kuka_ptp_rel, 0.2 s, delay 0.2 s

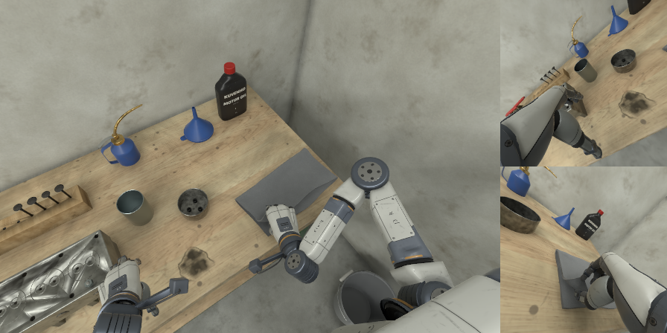R joints 92 28 -114 134 27 -113 126, 417 -103 32, 39 -15 -91, 86 -31 41, 9, tips 15 30 124, 15 64 125, 6 44 72, -10 40 64, -21 39 58. L joints 57 70 -28 125 71 -95 43, 409 260 151, 0 0 -100, -100 0 0, 96, tips 15 12 123, 21 -106 124, 4 -106 125, -13 -107 122, -28 -104 102. Torso joints 547. Camera 202 118 790, 45 -30 -84, -55 -83 0

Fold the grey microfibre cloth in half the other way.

R: PTP_REL {A1 6.66, A2 -3.03, A3 -0.28, A4 2.20, A5 8.18, A6 0.55, A7 3.92}
R: GRIP(19.4)
R: SET_thumb({thumb_x 0.0, thumb_y -1.6, thumb_z -0.4})
R: SET_index({index_x -0.3, index_y 1.0, index_z -0.4})
L: PTP_REL {A1 0.48, A2 -0.23, A3 0.05, A4 -0.19, A5 0.18, A6 -0.47, A7 -0.09}
SET_torso({t1 -2.1})
